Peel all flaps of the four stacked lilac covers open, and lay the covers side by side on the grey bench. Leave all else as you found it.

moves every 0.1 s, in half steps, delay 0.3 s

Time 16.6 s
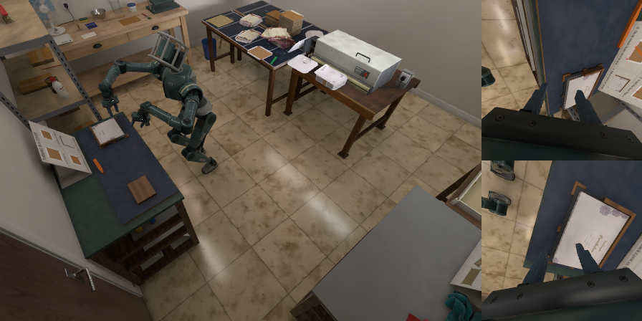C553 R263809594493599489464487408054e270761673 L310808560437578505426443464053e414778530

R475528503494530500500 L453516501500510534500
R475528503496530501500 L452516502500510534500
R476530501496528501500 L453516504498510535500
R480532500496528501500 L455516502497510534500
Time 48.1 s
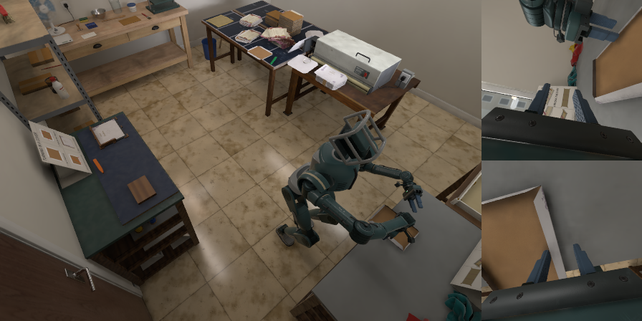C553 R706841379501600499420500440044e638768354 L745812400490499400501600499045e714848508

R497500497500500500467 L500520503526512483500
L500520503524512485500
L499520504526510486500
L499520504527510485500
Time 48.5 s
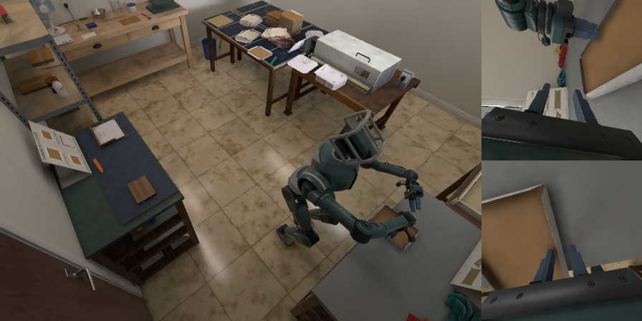C553 R706842378501600499420500440019e637768354 L745817401483519403512598518045e725841510

L499520501526512483500
R497500497 L500518500524512485500
R480500480 L500518503526512486500
R460498456 L497518503526512486500
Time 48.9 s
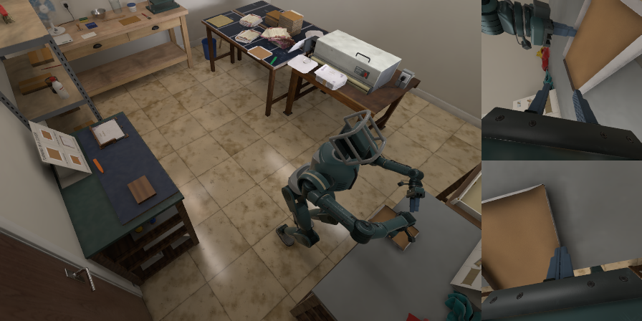C553 R705842378501600499420500440000e637768354 L744821402478540411525591534045e734834510

R441498437 L497516503524510485500
R432496427e421488465 L497516503526510483500
R427498426e420490469 L497516503527512485500
R427502428500500500500e418496474 L497516503526512486500
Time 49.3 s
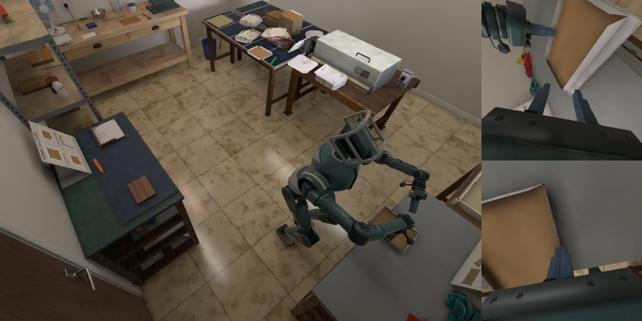C553 R701841374501600499420500440000e632767351 L744825403476556421536581546045e740829507

R427504431 L497516503524512485500
R430502431 L496514501524512485500
R432502430 L496512501524510485500
R432504427 L497512503527510485500
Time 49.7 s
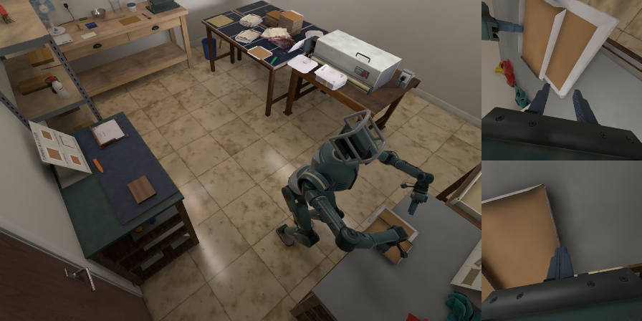C553 R684841356502600499420501440000e611766342 L744829404478575437550564558045e747822500

R426504424 L497512503527512485500
R423504424 L494512500524512485500
R427502426e438502502 L494512500524512485500e510478459
R433502428 L494510500526512486500e515468461
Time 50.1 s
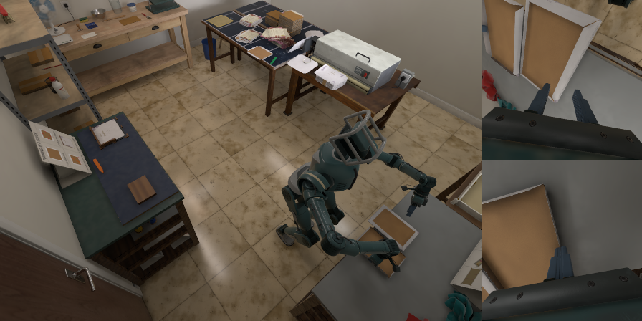C553 R669842340502600499420501440000e595768340 L743832404482588455562545564045e751818491

R437502430 L499510501526510486500e516464465
R433504428 L496512501524510485500e513466465
R430504426 L496512501524512485500e510466462
R430504423 L496510501524512485500e508468462
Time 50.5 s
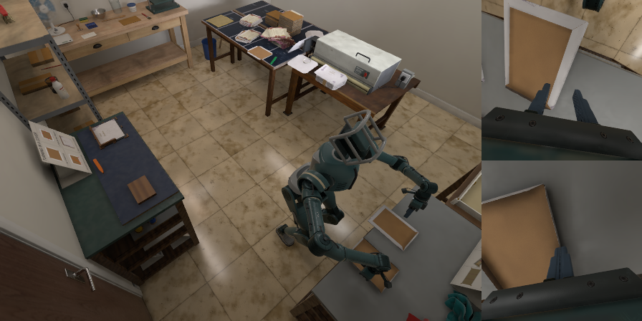C553 R654843323502600499420501440000e583769340 L742834405489596474571526565045e754812482

R430504423 L499506501519508490500e505474470
R432502424 L499502501511504494500
R439502434 L499500501506502497500e503486492
R451502447 L499502499e506484500
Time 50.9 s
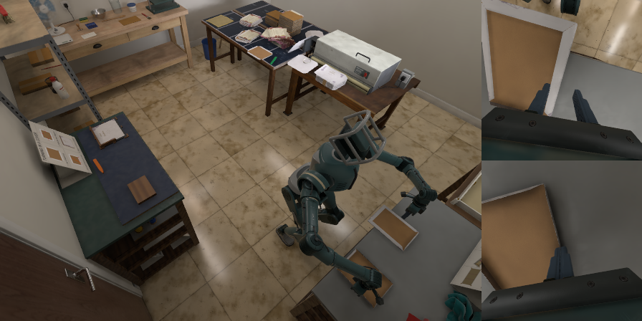C553 R641843309502600499420501440000e577771341 L742836405498600491578508562045e755807476

R471500470
hold
hold
hold
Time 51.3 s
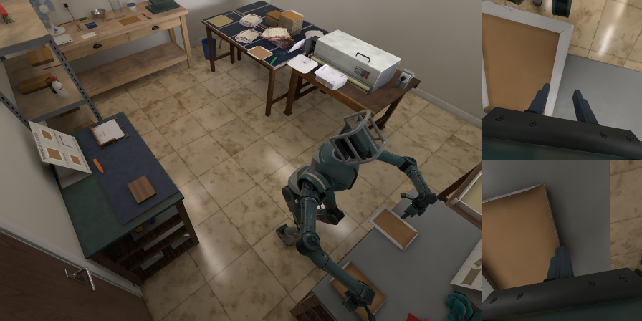C553 R627844293502600500420501440000e574773342 L742837405500600497579502561045e756803474

hold
R501500499500500500540 L508524509e505492520
R501496499500496500500 L515546516e507494533
R500476500500484500500 L513544513e503504525
R497458500499472499500 L503528503e498508507
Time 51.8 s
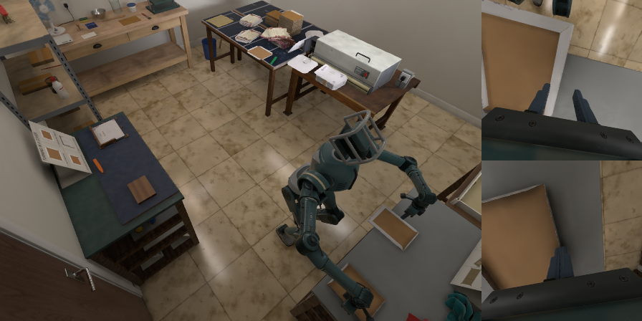C553 R627844293501600499420501440000e574773342 L742837405500600497579502561045e756803474

R494468511500466500500 L500504500
R495492527500464500500 L496492499
R497504537500466500500 L482488487501500499500
R494502540500466500500 L471488476e498492469
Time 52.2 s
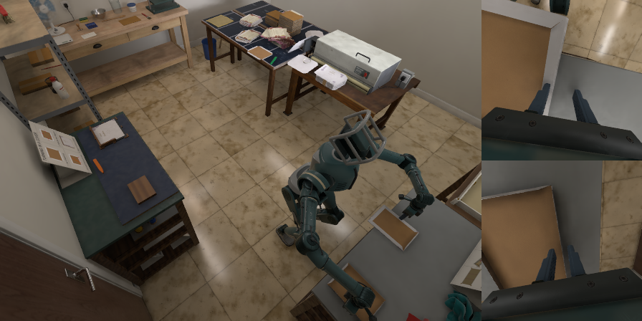C553 R627839293502600499427501431028e573771342 L744844407500600496579502561044e757803479

R494502540500466500500 L480496483e502482479
R494502540500466500500 L494500497500500500460e504486499
R495502538500466500500 L501500504500500500460e503494506
R495500538503468500500 L504498504500500500460
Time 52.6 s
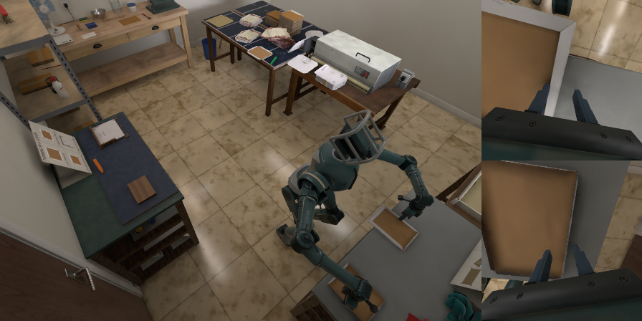C553 R625838301502600499451500413040e566771344 L740842404501600497579502561045e757801474

R495502538503468500500 L504500501500500500465
R497506537500468500500
R505518523500480500500 L500500500
R510526507
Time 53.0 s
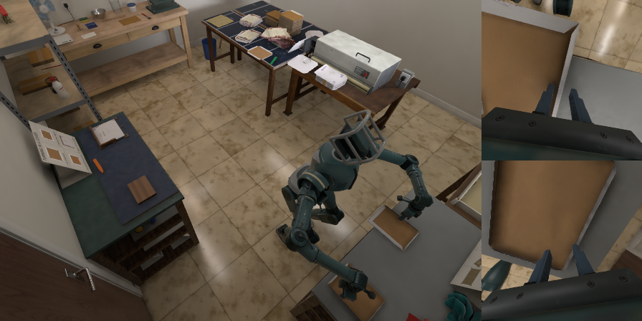C553 R623838309502600500474501403040e560772347 L740842405501600497579502561021e757800475

R491518503
R467504504500500500500 L504500501
R460498505 L528500509
R469498502 L558500516
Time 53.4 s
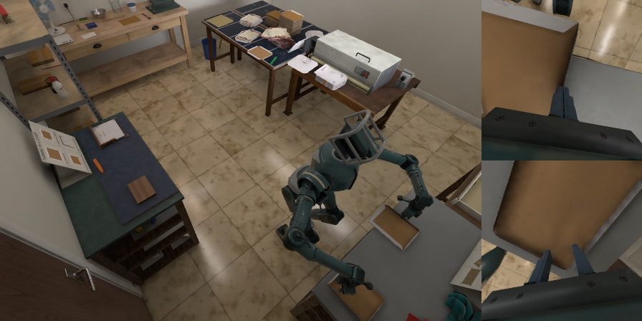C553 R624842313502600500486501401040e559773347 L740842405501600497579502561000e757800475

R476502504 L580500525
R477508503 L590500532
R479514501 L596498535
R484516501 L600496534
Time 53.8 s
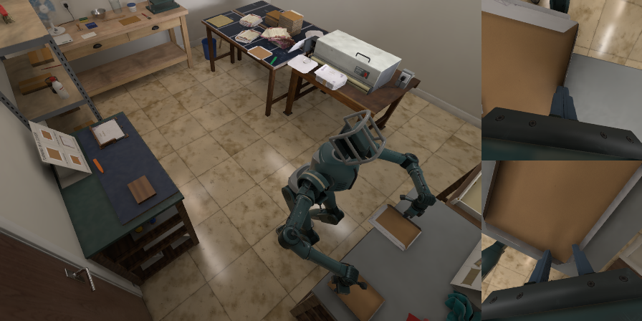C553 R616842313502600500486501401040e553774350 L748842407500600497579502561000e758799481

R490516501 L601498532
R497510500 L603500531
R513474499 L601502532
R531446495e521476488 L599506535e503486509
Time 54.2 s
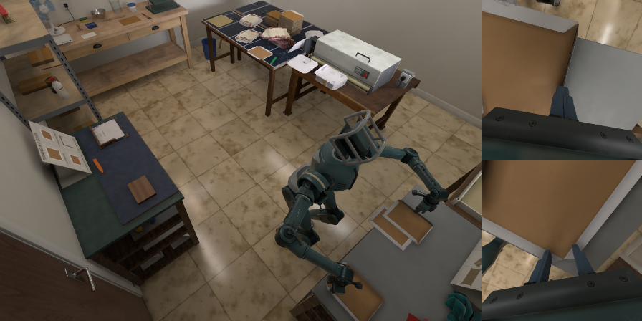C553 R613845313502600500486501401040e551775351 L767842414500600497579502561000e759797487

R560454484 L587506532
R582486473 L570506524499500499540
R595506466 L539504512
R597506464 L511498503501502499500
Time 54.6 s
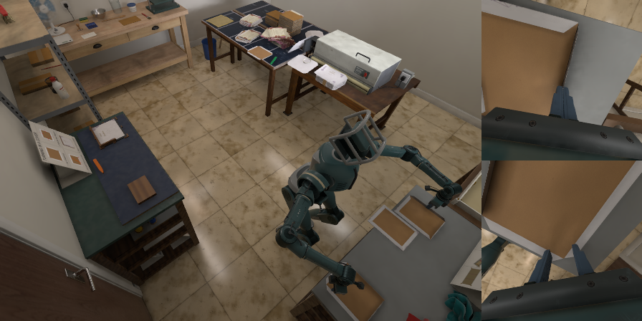C553 R617838313502600500486501401040e556772349 L791842423500600497579502561000e760794489

R597502467 L500476500501514499500
R597500467 L496460501500528500500
R597498467 L484472507500534500500
R590498469 L472494511500534500500
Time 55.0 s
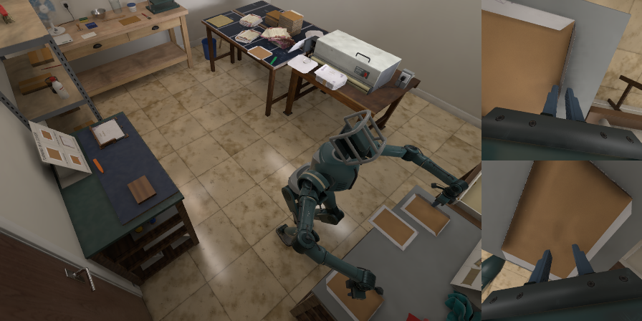C553 R635839307502600501486501401040e572770342 L798843425500600496580502560020e760794489

R567500477 L464504512500532500500
R540502484 L463502514500532500500
R519502490 L462500515500532500500
R509502497 L462500512500532500500
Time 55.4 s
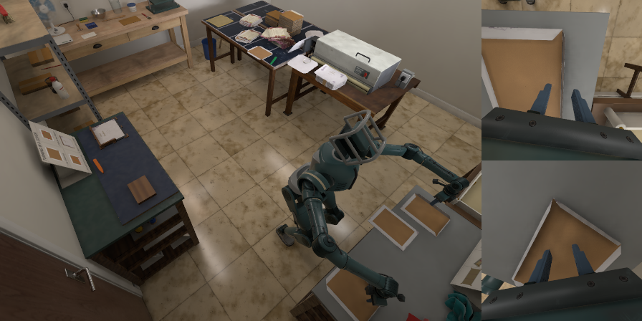C553 R655838300502600501486501401040e595772339 L795837426500600497591502540040e760792491

R501502499 L464502512501530501500
L464502515501530501500
L464502515499532501500
R500500500 L469502514500530500500
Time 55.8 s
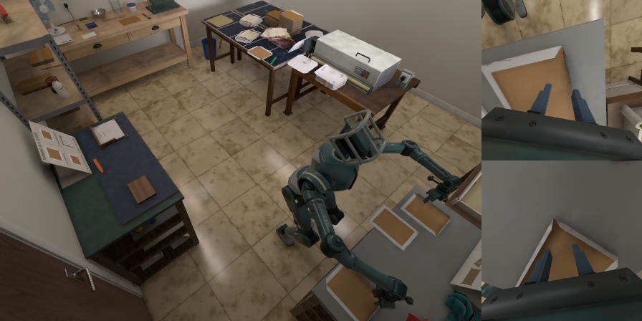C553 R661839298502600501486501401040e602773340 L787838429500600496599501517040e759792498

L477504508501522501500
L487502504501514501500
L494502503
L499502501500502500500
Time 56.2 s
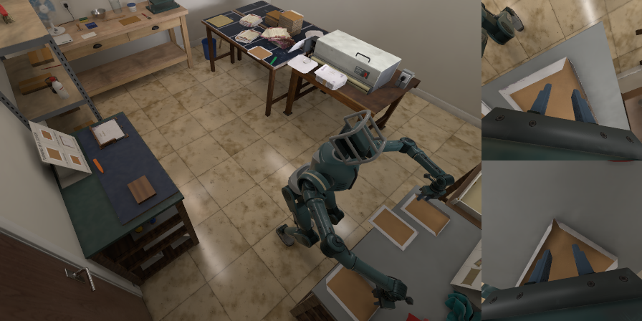C553 R661839298502600500486501401040e602773340 L779838432499600497600501492040e758791503

hold
hold
R493514501e494498500 L493520498
R490526501 L484540498
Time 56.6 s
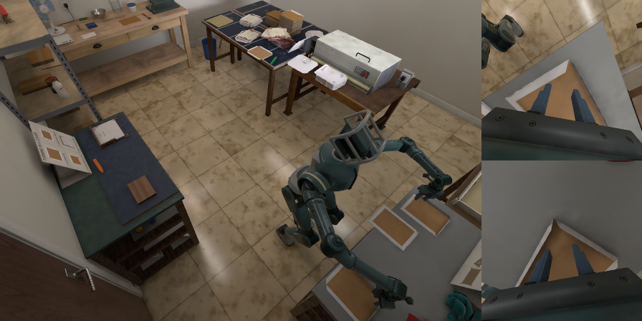C553 R661839298502600500486501401040e602773340 L778839432498600497599502487040e758791504

R511518497 L489540500
R535502496 L497526500
R541496496 L501504501499500501500
R530502496 L503494500
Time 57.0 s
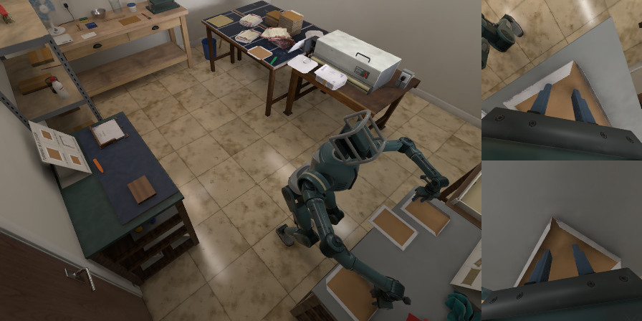C553 R660842298502600500486501401040e601773340 L776844432498600498599502487040e758793504

R526508495 L510490487e504492487
R523510495 L514488478
R521514496 L511494489
R517516497 L503496509
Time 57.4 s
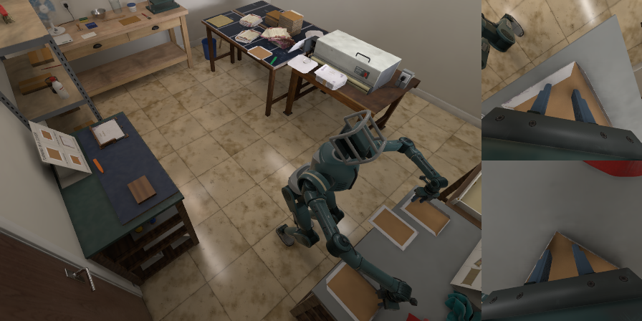C553 R668843297502600501486501401040e611775341 L777844431497600497599502487040e758793504

R510516499 L501494527
R504508501500502500500 L502492537
R507478513500510500500 L504496535
R515448530500520500504 L502500528
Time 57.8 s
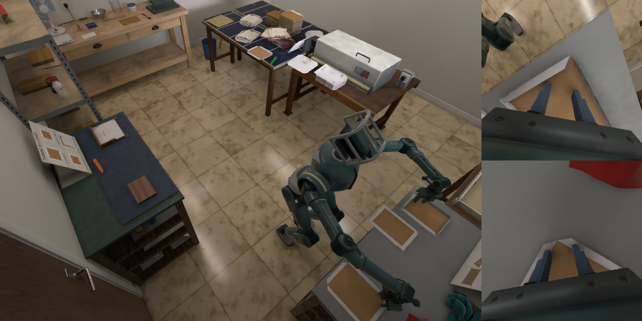C553 R672845297502600500486501401040e616778342 L778843432497600497599502487040e758792504

R523450558500524500500 L503502525
R531480584500524500500 L504506524
R537498592500526500500 L504512521
R541498594500526500500 L504516518
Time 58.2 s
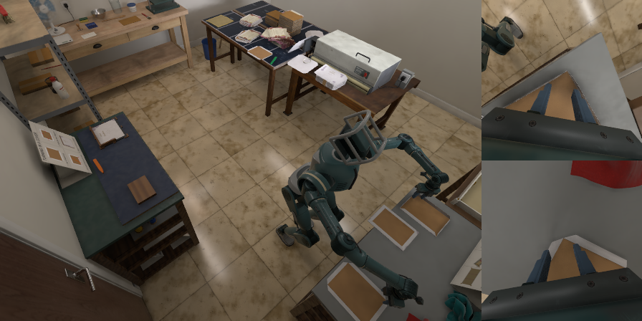C553 R675838304502600500474501403044e613772342 L779842439498600497599502487040e757790511

R543500598500524500500e514482506 L503516511
R541504600503524500503e523480509 L501510504
R538504597503526500500 L502478487
R541502597500526500500 L502450467
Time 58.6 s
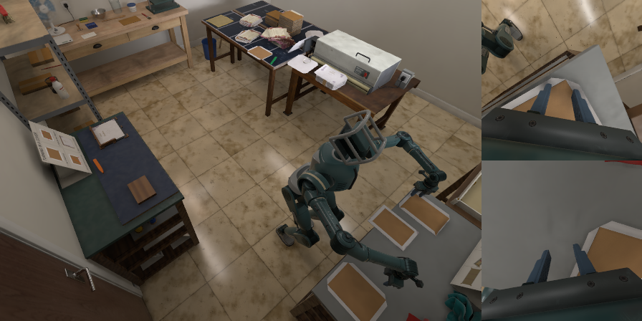C553 R684838325502600499457500410044e613768343 L779845443497600497599502487040e756789514

R537500595500526500497 L502456436
R536502597501526499500 L504484410
R538502594501524499500 L506500397
R541498594501524501500 L506502397
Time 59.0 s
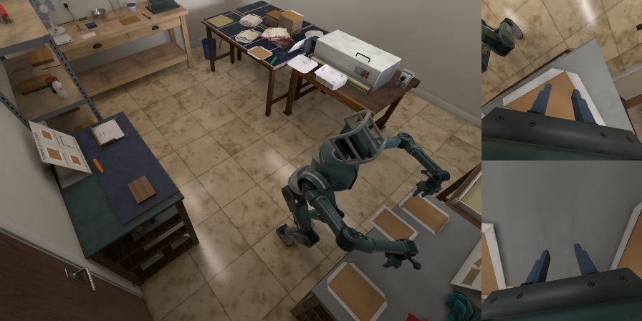C553 R692838347502600499440500420044e620765345 L780838436497600497599502487040e758790507

R540496592501526501500 L504502398
R536498585500524500500 L504502398
R525500563500516500500 L504504401
R515500538501510499500 L504502407e481488404
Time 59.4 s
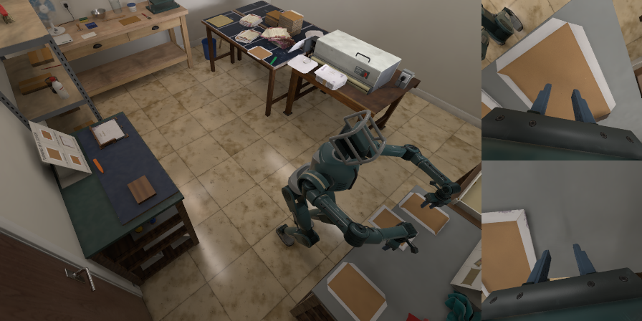C553 R700838368501600499426500433044e630763351 L781838413497600497599503487040e760794484

R505500517501506499500 L504502429
R501500507 L505502456
L503504477
L500502492
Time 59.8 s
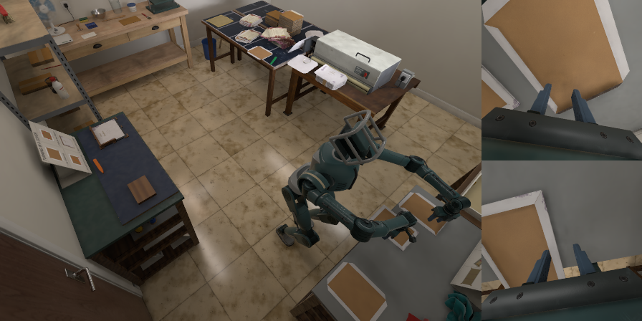C553 R704838377502600499420501440044e635762354 L782839396497600497599503487040e757793467

L500500497
L500500500
hold
hold
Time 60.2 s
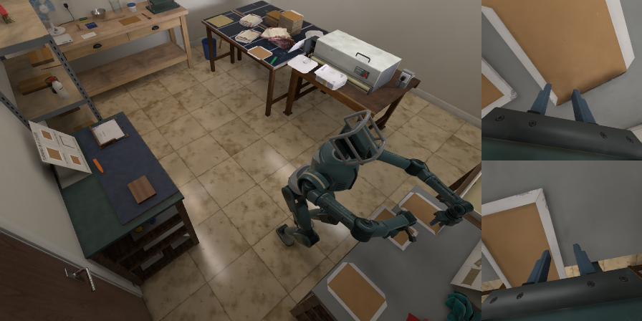C553 R704838378502600499420501440044e635762354 L783839391497600497599502487040e755792460

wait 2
R492524494500502500500 L491520503
R483544491 L484540504501500499500
R487542493 L487540501
R497524497 L494526500
R500500500 L499504499
